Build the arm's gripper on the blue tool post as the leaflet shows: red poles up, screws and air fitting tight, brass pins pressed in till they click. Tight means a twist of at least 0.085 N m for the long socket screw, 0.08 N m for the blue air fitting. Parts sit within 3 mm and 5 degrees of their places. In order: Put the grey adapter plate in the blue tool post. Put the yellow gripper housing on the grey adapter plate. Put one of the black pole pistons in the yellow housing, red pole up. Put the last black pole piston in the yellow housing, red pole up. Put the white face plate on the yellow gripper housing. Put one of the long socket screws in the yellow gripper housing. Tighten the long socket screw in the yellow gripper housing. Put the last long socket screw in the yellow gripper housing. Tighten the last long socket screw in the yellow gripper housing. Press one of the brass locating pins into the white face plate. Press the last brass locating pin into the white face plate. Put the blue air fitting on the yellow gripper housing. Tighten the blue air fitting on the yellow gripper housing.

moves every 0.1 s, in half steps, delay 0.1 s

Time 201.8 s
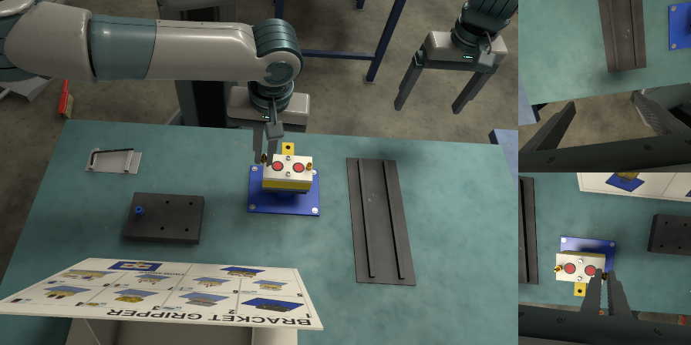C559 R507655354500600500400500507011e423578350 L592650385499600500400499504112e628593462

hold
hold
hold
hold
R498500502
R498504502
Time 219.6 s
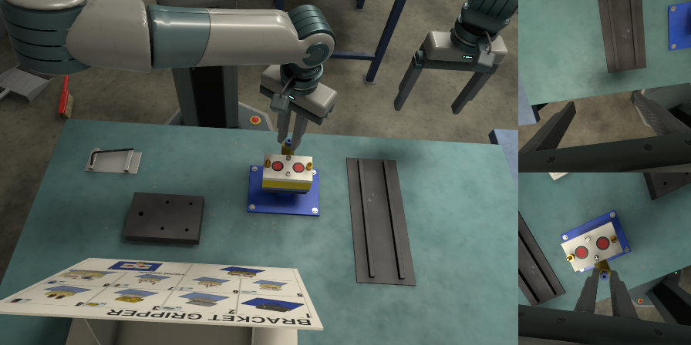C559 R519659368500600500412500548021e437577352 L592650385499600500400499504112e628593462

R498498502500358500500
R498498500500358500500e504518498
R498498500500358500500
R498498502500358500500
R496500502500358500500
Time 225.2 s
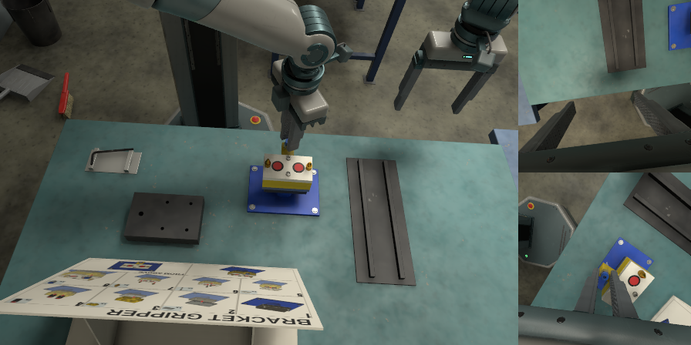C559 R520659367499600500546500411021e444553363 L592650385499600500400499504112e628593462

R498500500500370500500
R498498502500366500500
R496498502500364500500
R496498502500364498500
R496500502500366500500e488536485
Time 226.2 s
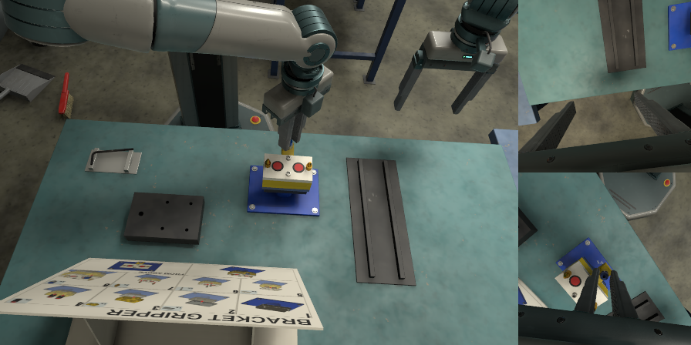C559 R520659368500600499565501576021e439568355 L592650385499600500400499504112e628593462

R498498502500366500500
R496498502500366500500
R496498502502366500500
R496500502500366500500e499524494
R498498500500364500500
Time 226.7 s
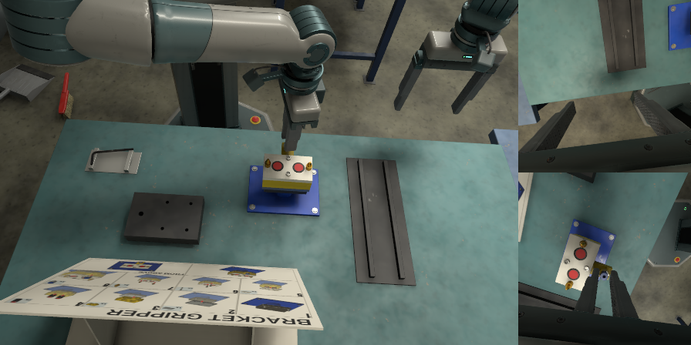C559 R520660368500600500473500596021e438574353 L592650385499600500400499504112e628593462

R498498502500364500500
R498498502500364500500
R498498500500366500500
R496500500500366500500e504520498
R498498502500366500500
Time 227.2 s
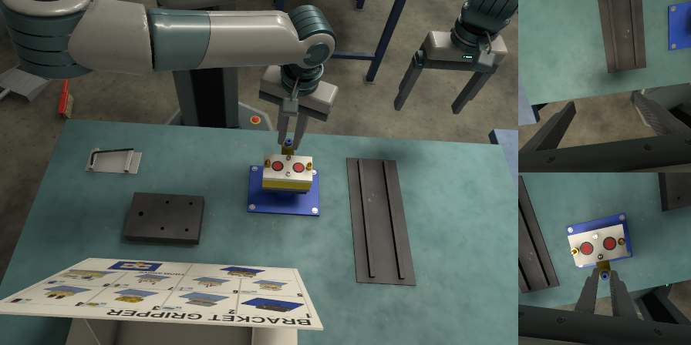C559 R519660368500600500405500530021e437579352 L592650385499600500400499504112e628593462

R498498502500364500500
R498498502500364500500
R498498500500364500500
R496498500500366500500e500512498
R496498500500366500500
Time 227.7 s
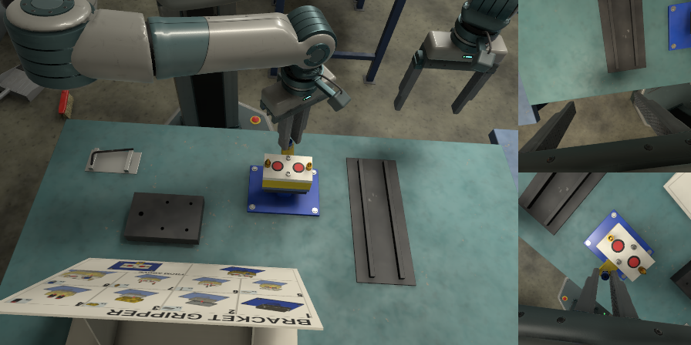C559 R519660368500600500422500437021e437582351 L592650385499600500400499504112e628593462

R496498502500366500500
R498498502500372500500
R498498502498408500500
hold
hold
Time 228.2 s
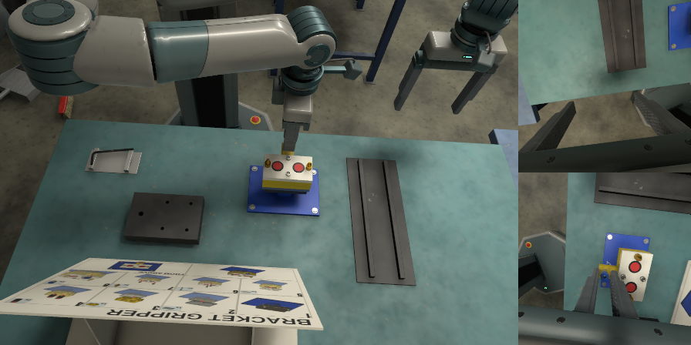C559 R519659367500600500497500400021e436585351 L592650385499600500400499504112e628593462

R496498500500496500479
hold
hold
hold
R498498502500508500500
R498498502500544500500
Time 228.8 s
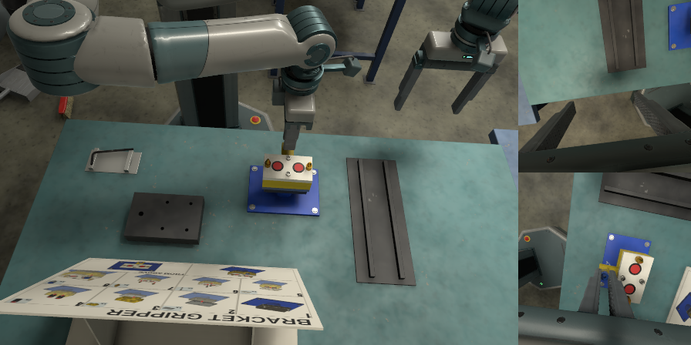C559 R519659367500600500501500400014e436585351 L592650385499600500400499504112e628593462

R498498502500584500500
R498500502500616500500
R496500502500628500500e500486502
R496500502500632500500
R496498502500632500500
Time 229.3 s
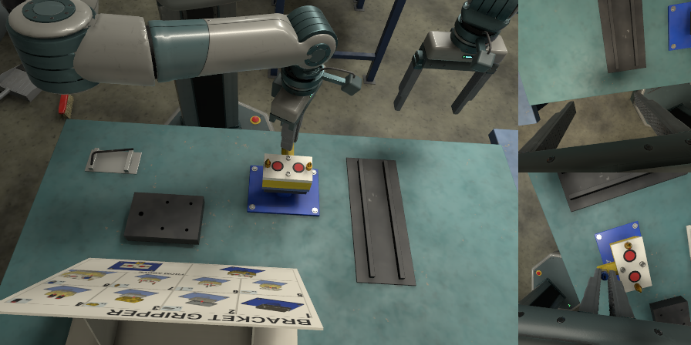C559 R519660367500600500446500416014e437584351 L592650385499600500400499504112e628593462

R496498502500634500500
R496498502500634500500
R496498502500634500500e504484504
R498498502500632500500
R498498502500632500500
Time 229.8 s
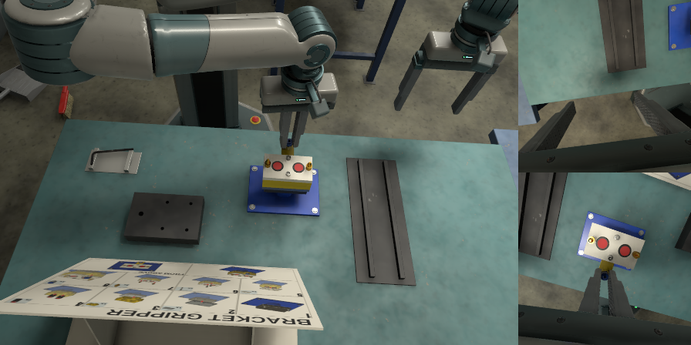C559 R519660368500600500400500498014e437580352 L592650385499600500400499504112e628593462

R498498502500634500500
R498498502500634500500
R498498502498634500500e507480505
R498498502498632500500
R498498502500632500500
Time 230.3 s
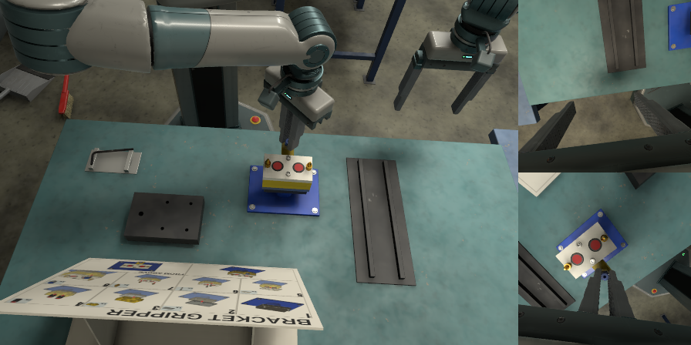C559 R519660368500600500442500581014e437576353 L592650385499600500400499504112e628593462

R498498502500634500500
R498498502500634500500e507478507
R498498502498634500500
R498498502498634500500
R498498502498634500500
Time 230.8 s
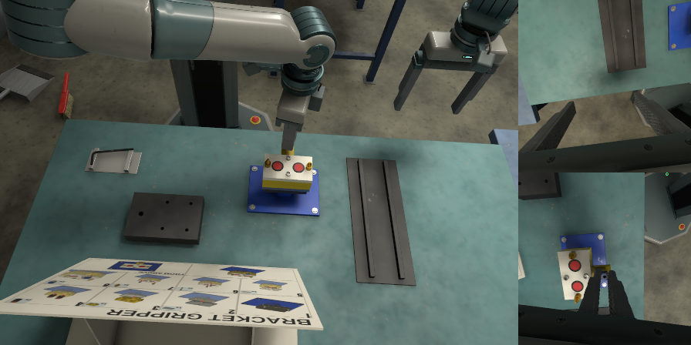C559 R520660368500600500535500594014e438571354 L592650385499600500400499504112e628593462

R498498502500632498500e509476509
R498498502500632498500
R498498502500632500500
R498498502500634500500
R498498502498634500500e516466517
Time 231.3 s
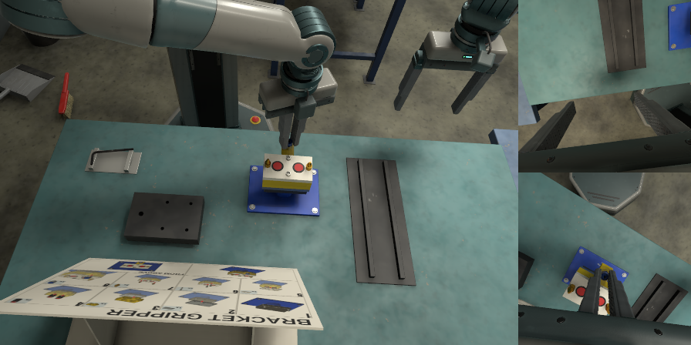C559 R520660368500600500597500524014e440565356 L592650385499600500400499504112e628593462

R498498502498634500500
R498498500500634500500
R498498502500634500500
R498498502500628500500
R498498502500598500500
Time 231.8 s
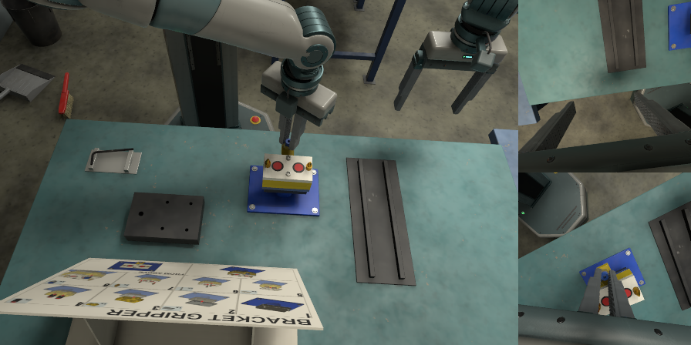C559 R520660367500600500574500433014e442558360 L592650385499600500400499504112e628593462

R498498502500564500514
R498498502500532500507
hold
R496498500
hold
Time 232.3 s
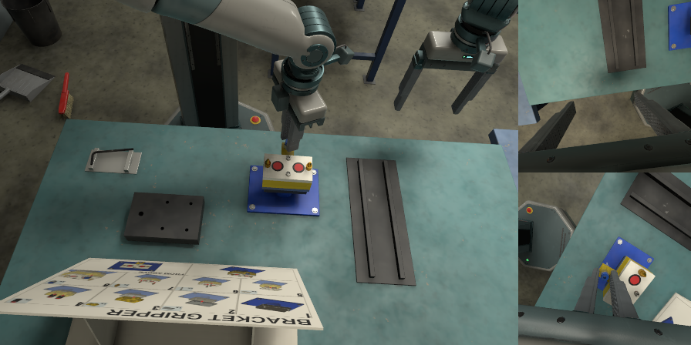C559 R520660367500600500535500406021e444554362 L592650385499600500400499504112e628593462

hold
hold
R498498502500456500500
R498498502500412500500
R496498500500378500500
R496498500500368500500e488538481
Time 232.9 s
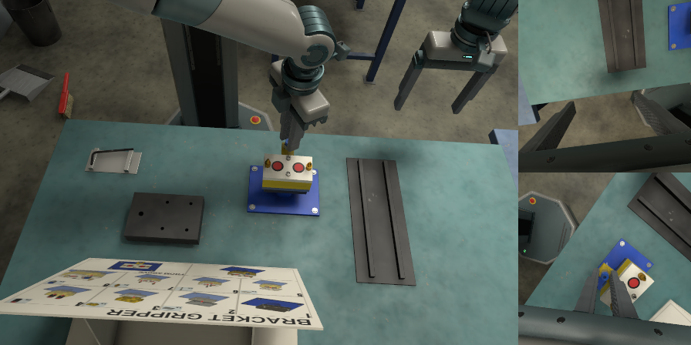C559 R520660367499600500553500415021e443556361 L592650385499600500400499504112e628593462

R498498500500366500500
R498498502500366500500
R498498502500366500500
R498500502500364498500
R496500502500364500500
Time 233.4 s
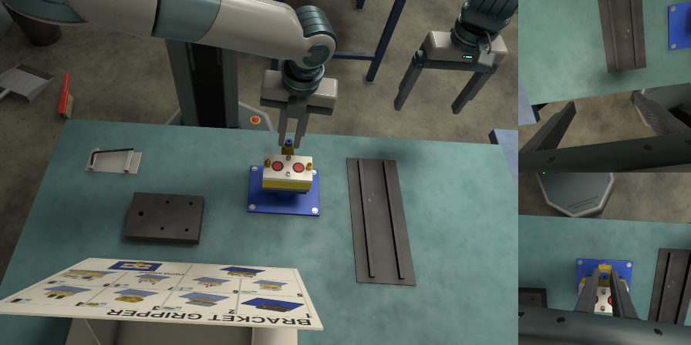C559 R520660367499600500600501496021e440563357 L592650385499600500400499504112e628593462

R496498500500364500500e495532488
R498498502500366500500
R498498500500366500500
R498500502500366500500
R496500500500364500500
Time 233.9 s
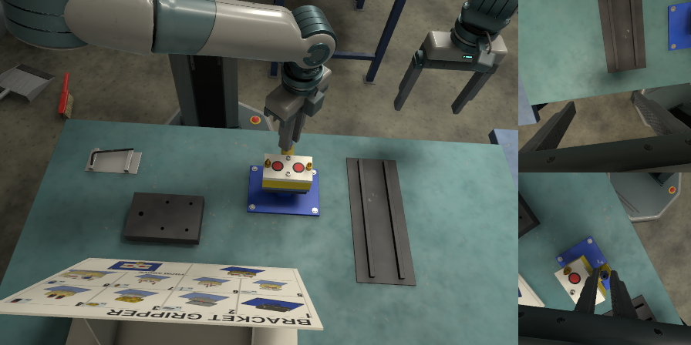C559 R520660368500600500558501582021e439570355 L592650385499600500400499504112e628593462

R498498502500364500500e495526492
R496498502500364500500
R498498502500364500500
R498498502502364500500
R498500502502364500500e502522496
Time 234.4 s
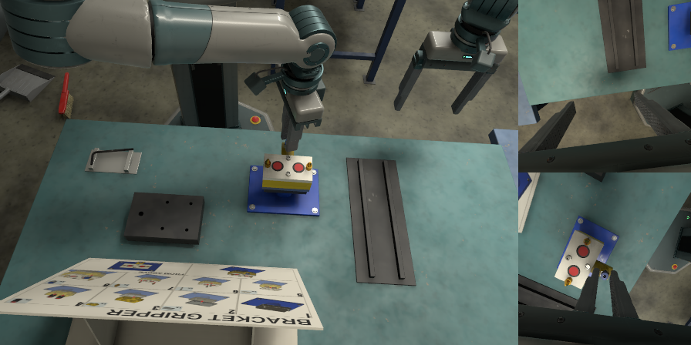C559 R520660368500600499463501593021e438575353 L592650385499600500400499504112e628593462

R498498500500366500500
R496498500500366500500
R496498502500366500500
R498498502500364500500
R498498500500364500500
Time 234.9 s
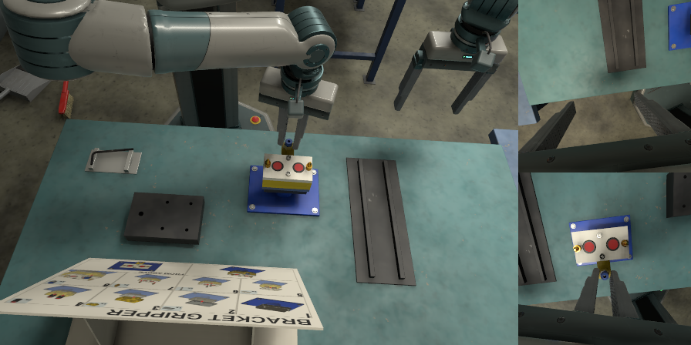C559 R519660368500600500402500520021e437580352 L592650385499600500400499504112e628593462

R496498500500364500500e502518498
R496498502500364500500
R496498502500366500500
R498498502500366500500
R498498500500366500500e504510500
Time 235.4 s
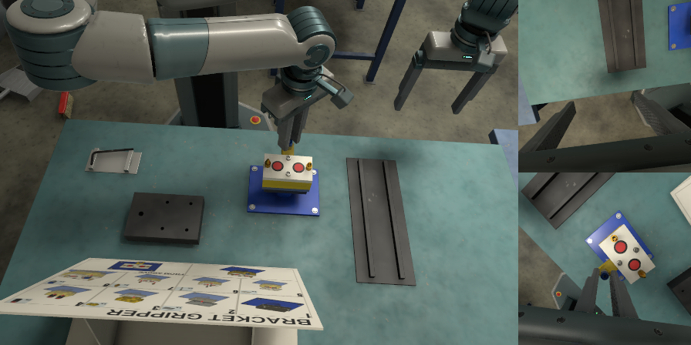C559 R519660368500600500429500429021e437583351 L592650385499600500400499504112e628593462

R498500500500372500500
R496500500498408500500
R498498502500450500500
hold
R498498502500496500479
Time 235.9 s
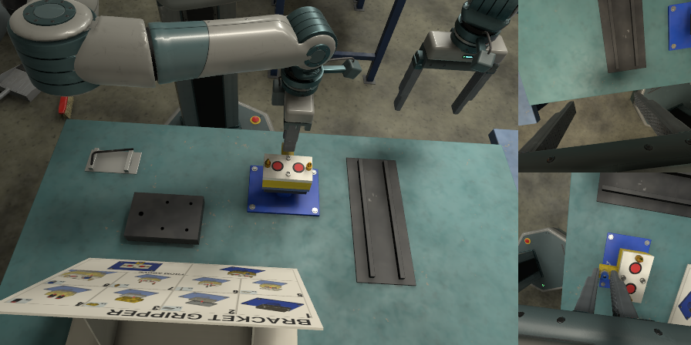C559 R519660367499600500500500400021e437585351 L592650385499600500400499504112e628593462

hold
hold
hold
R496498502500506498500
R496498502500542498500
R496498502500584500500
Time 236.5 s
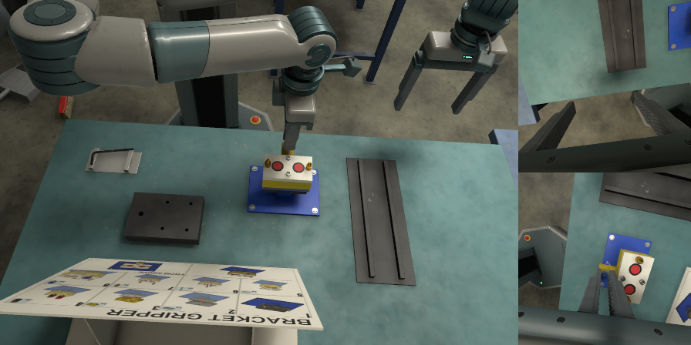C559 R519660367499600500501500400014e437585351 L592650385499600500400499504112e628593462

R496498502500616500500
R498498502500630500500
R498498502500632500500e506486503
R498498502500634500500
R498498502500634500500
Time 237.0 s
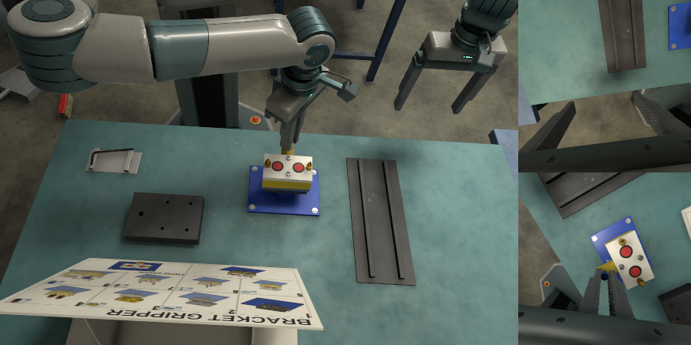C559 R519660367500600500432500427014e437583351 L592650385499600500400499504112e628593462

R498498502500634500500
R498498502500632500500
R498498502500632500500e504484504
R498498502500634500500
R498498502500634500500
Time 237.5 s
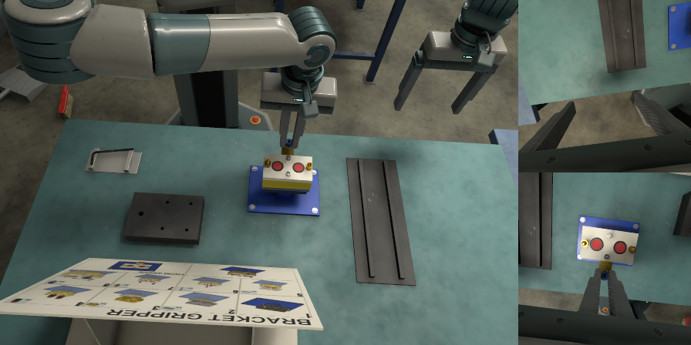C559 R519660368500600500401500516014e437580352 L592650385499600500400499504112e628593462

R498498502500634500500
R498498502500632500500
R498498502498632500500e507482505
R498498502498634500500
R498498502498634500500
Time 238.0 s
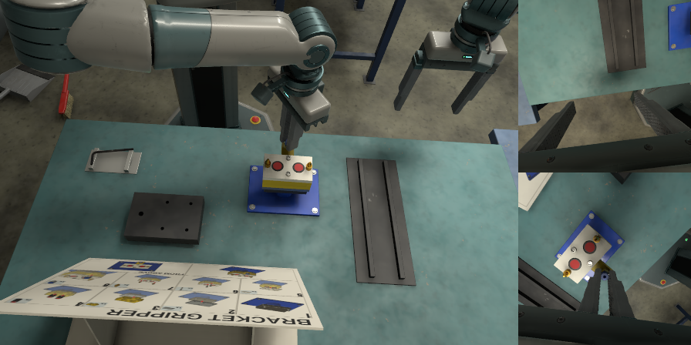C559 R520660368500600500457500590014e438576353 L592650385499600500400499504112e628593462

R498498502500634498500e507476507
R498498502500632498500
R498498502500634498500
R498498502498634500500
R498498502500634500500
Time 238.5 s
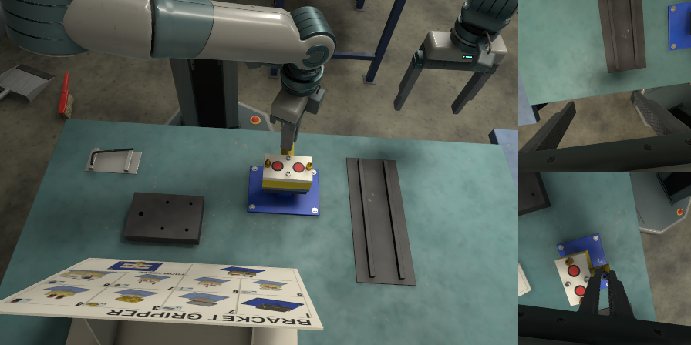C559 R520660368500600500551500586014e438571354 L592650385499600500400499504112e628593462

R498498502500632500500
R498498502500632500500e513470513
R498498502498632500500
R498498500498634500500
R498498500498634500500
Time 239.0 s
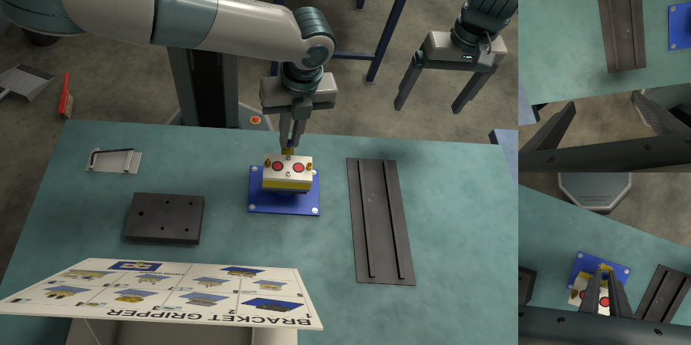C559 R520660367500600500600500506014e440564357 L592650385499600500400499504112e628593462

R498498500500634500500
R498498500500634500500
R498498502500628500500
R498498502500598500500
R498498502500564500515
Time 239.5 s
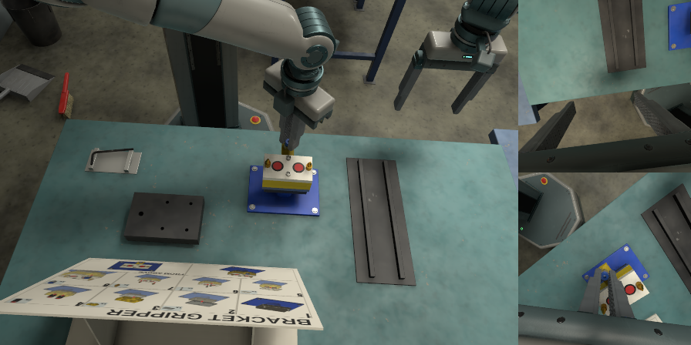C559 R520660367500600500561500421014e442557360 L592650385499600500400499504112e628593462

R496498502500532500507
hold
hold
hold
hold
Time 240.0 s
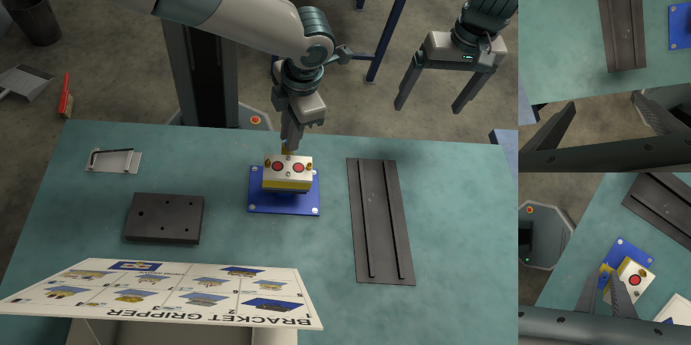C559 R520660367500600500536500407021e443555361 L592650385499600500400499504112e628593462

hold
R498498500500458500500
R498498500500416500500
R498498502500382500500
R498498500500372500500
R498500502500370500500
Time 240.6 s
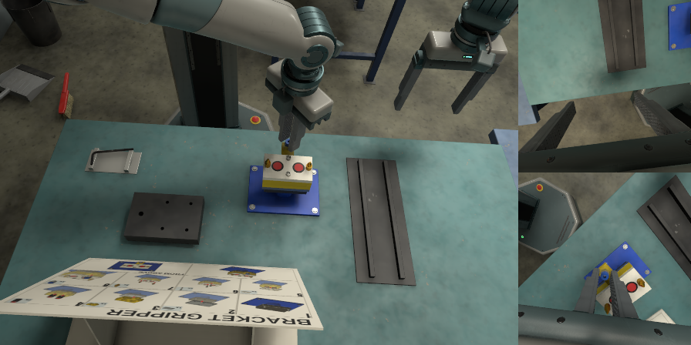C559 R520660367499600500568501427021e442558360 L592650385499600500400499504112e628593462

R498498500500370498500e492536485
R496500502500370498500
R496498502500368500500
R496500502500368500500
R498498500500368500500
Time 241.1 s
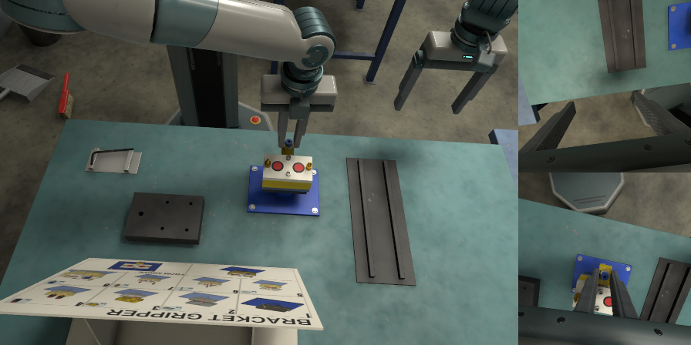C559 R520660368500600500599500513021e440565356 L592650385499600500400499504112e628593462

R498498502500370500500
R498498500500370500500e497526492
R498498502500368500500
R498498500500368500500
R498498502500368500500
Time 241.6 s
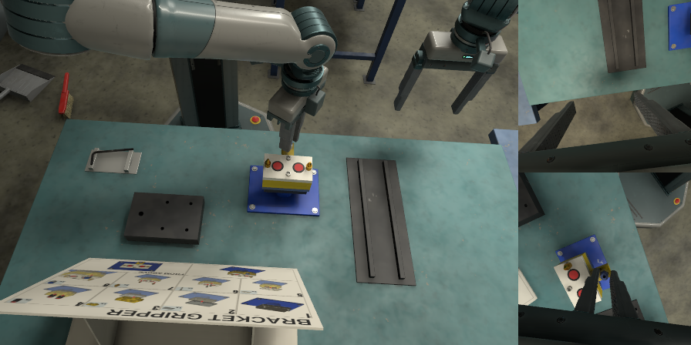C559 R520660368499600500546501589021e439571354 L592650385499600500400499504112e628593462

R496500502500370500500
R498498502500370500500e497524494
R498498502502368500500
R498498502502368500500
R498498500500376500500
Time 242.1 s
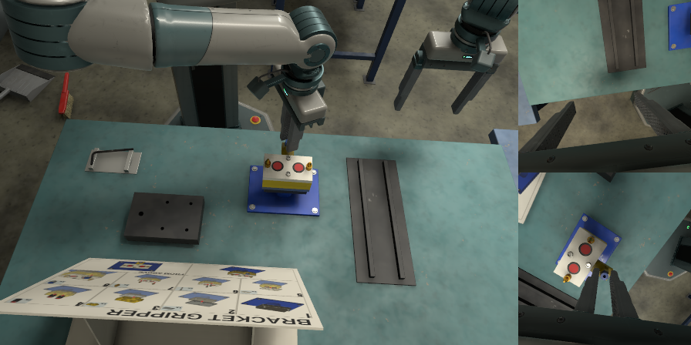C559 R520660368500600500454500589021e438576353 L592650385499600500400499504112e628593462

R496500500500412500500
R496500502500452500500
R498498502e504498502
R498498502500496500479
hold
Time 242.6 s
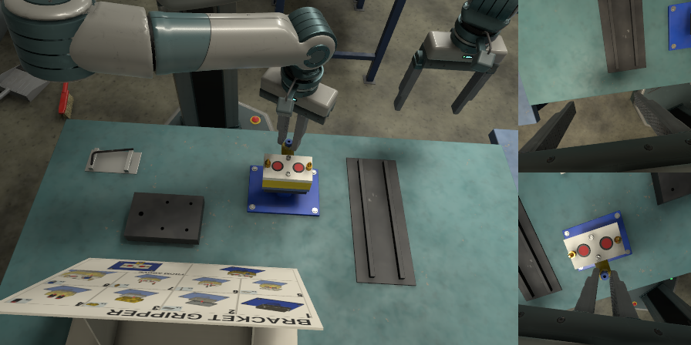C559 R519660368500600500412500548021e437579352 L592650385499600500400499504112e628593462

R498498502
hold
R498498502500508500500
R498498502500546500500
R498498502500590500500
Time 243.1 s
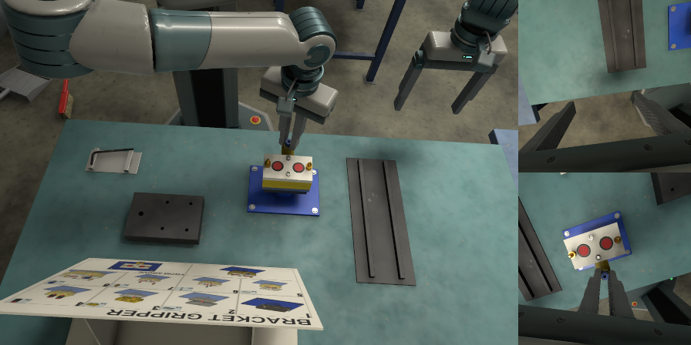C559 R519660368500600500414500550014e437578352 L592650385499600500400499504112e628593462

R498498502500624500500
R498498502500638500500
R498498502500642500500e505478506
R498498502500642500500
R498498502498642500500
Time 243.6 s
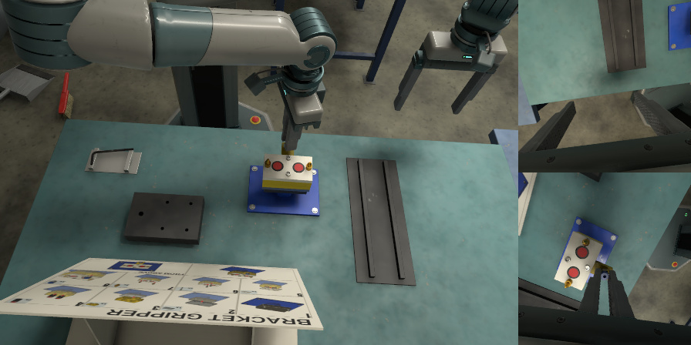C559 R520660368500600500486500599014e438576353 L592650385499600500400499504112e628593462

R498498502498642500500
R498498502498642500500
R498498502500644498500e509474509
R498498502500644498500
R498498502500644500500
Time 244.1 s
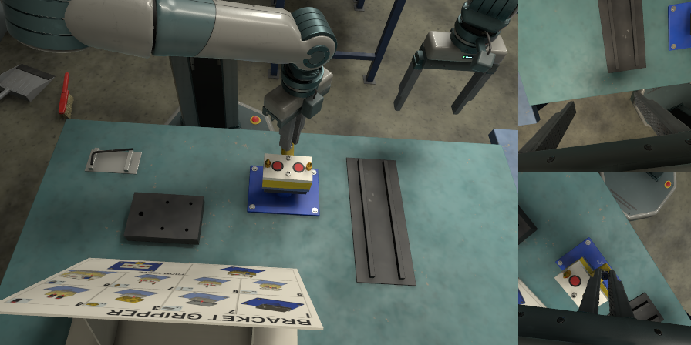C559 R520660368500600500578500562014e439570355 L592650385499600500400499504112e628593462

R498498502500642500500
R498496502500642500500
R498496502498644500500
R498496502498644500500e518462518
R498498502500644500500
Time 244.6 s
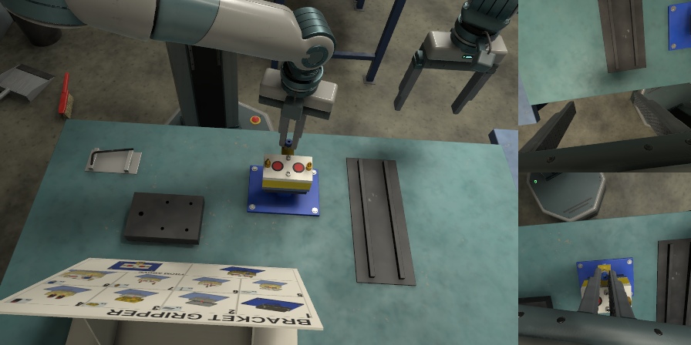C559 R520660367500600500593500464014e440563357 L592650385499600500400499504112e628593462

R498498500500638500500
R498498500500606500500
R496496500500568500514
R496496500500536500507
hold
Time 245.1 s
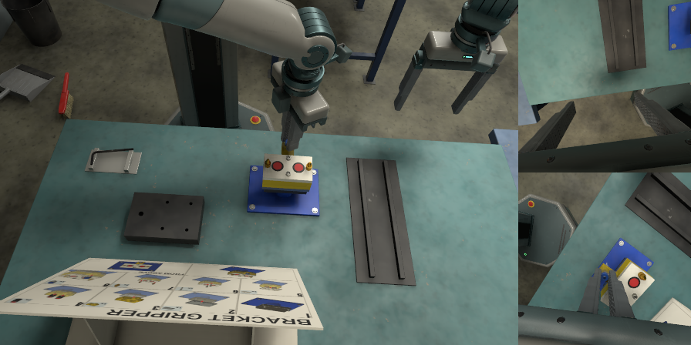C559 R520660367499600500540500408027e443556361 L592650385499600500400499504112e628593462

hold
hold
hold
R498482502
R492464503500496500500
R468444503500486500500
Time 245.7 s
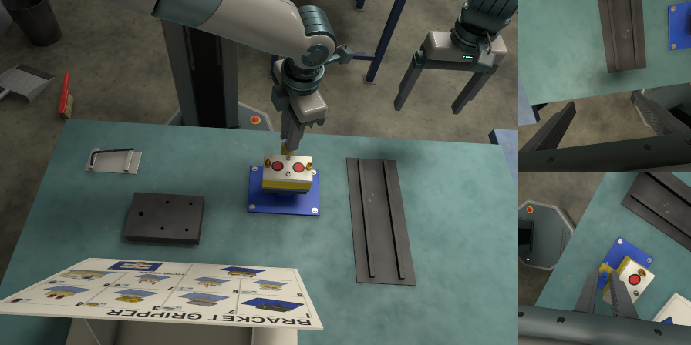C559 R520659367499600500536500407021e443555361 L592650385499600500400499504112e628593462

R438434504500474500500
R410432503500466500500
R390434503500462500500
R378444504500462500500
R374454505500462500500
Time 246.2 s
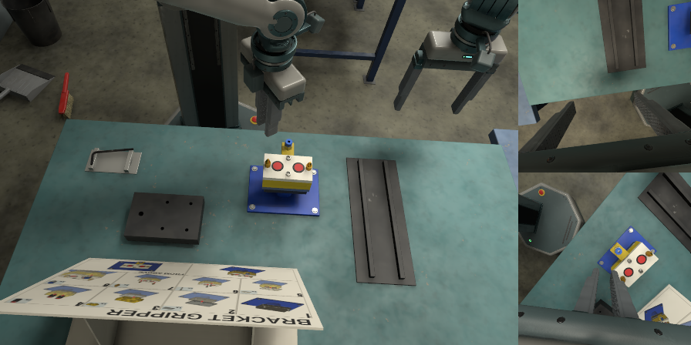C559 R505646367500600500554500416021e428548361 L592650385499600500400499504112e628593462

R382466506500464500500
R396478506500466502500
R420490506500472502500
R442500504500478502500
R466506503502484502500
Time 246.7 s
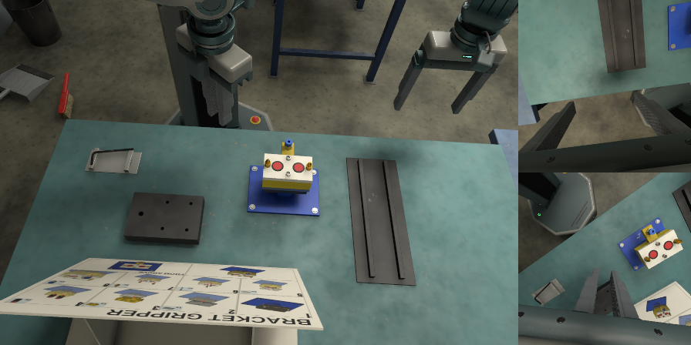C559 R483640368500600499573499432021e404545361 L592650385499600500400499504112e628593462

R482508502502490502500
R490506503
hold
R496500502
hold
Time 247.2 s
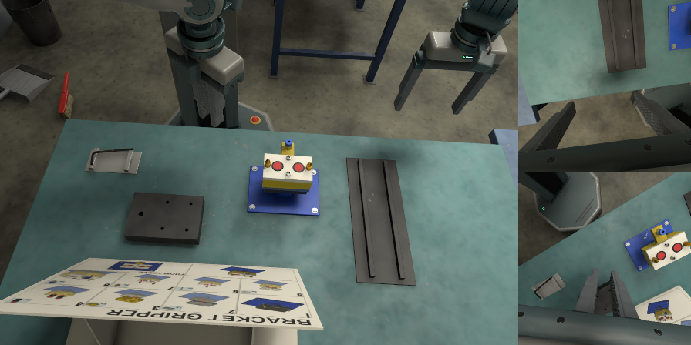C559 R480641368499600500577501436021e400547360 L592650385499600500400499504112e628593462

hold
hold
hold
hold
hold
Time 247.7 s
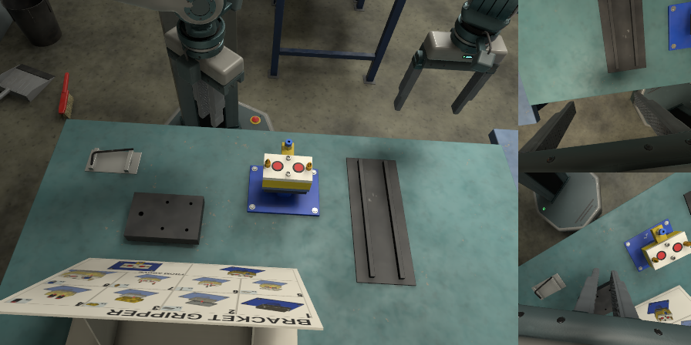C559 R480641368499600500577501436021e400547360 L592650385499600500400499504112e628593462

hold
hold
hold
hold
hold
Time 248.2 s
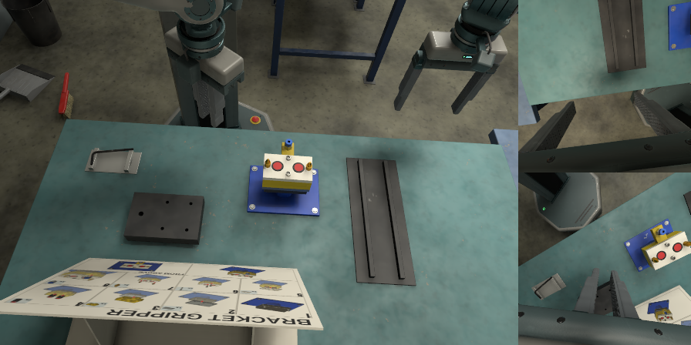C559 R480641368499600500577501436021e400547360 L592650385499600500400499504112e628593462

done
